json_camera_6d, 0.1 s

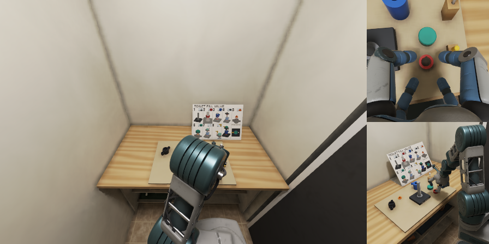R 182 265 759, 16 42 89, 64 65 -42, 64, tips 0 -42 157, 41 0 158, 0 41 158, -41 0 158. Base. Camera 755, 0 -80 -60
{"arm": {"position": [0.182, 0.265, 0.759], "rotation": [0.752, -0.639, 0.162, 0.639, 0.647, -0.416], "gripper": 0.064, "thumb": [0.000, -0.042, 0.157], "index": [0.041, 0.000, 0.158], "middle": [0.000, 0.041, 0.158], "ring": [-0.041, 0.000, 0.158]}, "base": [0.000, 0.000, 0.000]}

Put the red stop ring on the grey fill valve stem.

{"arm": {"position": [0.185, 0.265, 0.774], "rotation": [0.778, -0.565, 0.276, 0.619, 0.609, -0.496], "gripper": 0.049, "thumb": [0.000, -0.038, 0.156], "index": [0.035, 0.000, 0.156], "middle": [0.000, 0.035, 0.156], "ring": [-0.035, 0.000, 0.156]}, "base": [0.000, 0.000, 0.000]}
